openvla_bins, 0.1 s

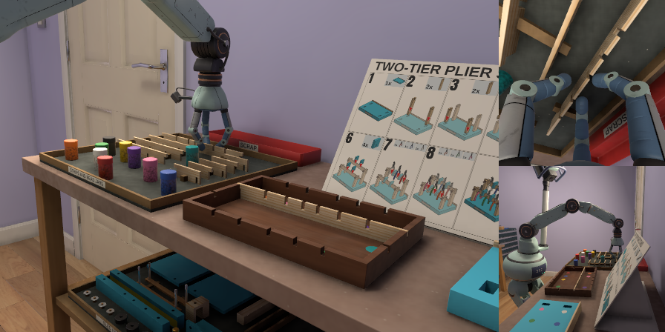R -103 -55 1143, -4 96 26, 67 -17 72, 32, tips 0 -24 146, 21 12 147, -21 12 147. Base. Camera 280, 4 -96 -26

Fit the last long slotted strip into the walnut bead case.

129 128 128 128 128 128 46 128 132 128 125 125 128 131 125 128 128 128 128
